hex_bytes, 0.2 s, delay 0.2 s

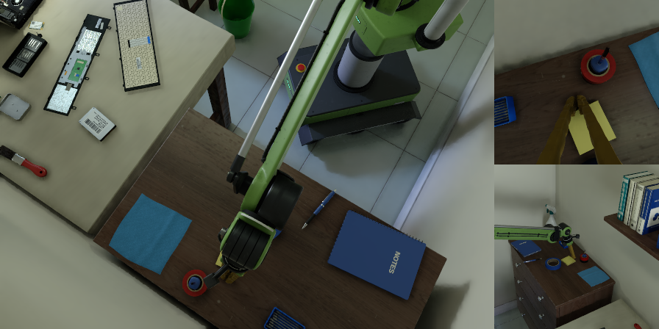R -63 955 -17, -19 95 -24, -80 -1 60, 0. Camera 1826, -2 96 27, 100 2 0

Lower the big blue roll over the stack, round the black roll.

79084C67A84978E8F1C46
